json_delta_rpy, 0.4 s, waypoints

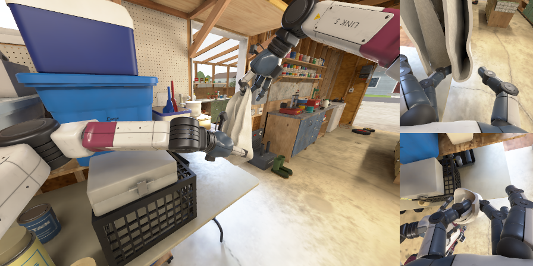R 680 -63 1400, 40 47 -79, 67 -74 -11, 0, tips 0 -1 139, 23 79 144, 0 17 147, -23 78 145. L 581 -44 1217, 68 -60 -43, -66 -75 0, 44, tips 0 32 145, 23 -103 129, 0 -30 146, -23 -103 129. Head 9 20. Camera 146 15 1432, 93 15 -35, 16 -99 0

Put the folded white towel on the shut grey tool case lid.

{"right": {"position": {"x": -0.1, "y": -0.1, "z": 0.5}, "thumb": {"thumb_x": 0.0, "thumb_y": 10.2, "thumb_z": -6.6}, "index": {"index_x": 0.0, "index_y": -0.5, "index_z": 0.2}, "middle": {"middle_x": 0.0, "middle_y": -15.3, "middle_z": -6.0}, "ring": {"ring_x": 0.0, "ring_y": 0.3, "ring_z": 0.0}}, "left": {"position": {"x": -0.1, "y": 0.1, "z": 0.1}, "grip": 0.23, "thumb": {"thumb_x": 0.0, "thumb_y": -8.2, "thumb_z": 0.0}, "index": {"index_x": 0.0, "index_y": -0.1, "index_z": 0.3}, "middle": {"middle_x": 0.0, "middle_y": 7.6, "middle_z": 0.0}, "ring": {"ring_x": 0.0, "ring_y": -0.1, "ring_z": 0.3}}}
